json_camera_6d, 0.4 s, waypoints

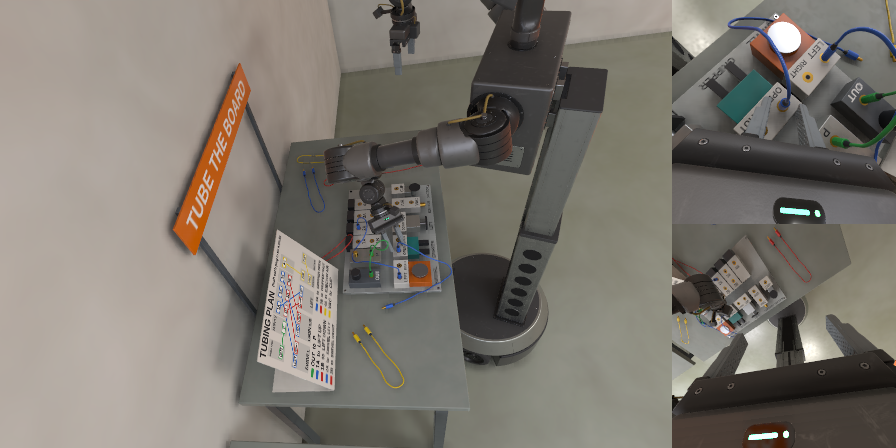R 213 -506 1241, 18 61 77, 41 -76 51, 110. L 210 75 1398, 42 89 19, -88 45 -15, 35. Base. Camera 2083, -18 -61 -77
{"right": {"position": [0.213, -0.506, 1.241], "rotation": [-0.893, -0.227, 0.388, 0.414, -0.755, 0.508], "gripper": 0.110}, "left": {"position": [0.210, 0.075, 1.398], "rotation": [0.215, 0.107, -0.971, -0.881, 0.449, -0.146], "gripper": 0.035}, "base": [0.000, 0.000, 0.000]}

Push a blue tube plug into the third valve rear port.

{"right": {"position": [0.213, -0.506, 1.241], "rotation": [-0.893, -0.227, 0.388, 0.413, -0.755, 0.509], "gripper": 0.110}, "left": {"position": [0.182, 0.017, 1.364], "rotation": [0.361, 0.209, -0.909, -0.678, 0.728, -0.102], "gripper": 0.035}, "base": [0.000, 0.000, 0.000]}
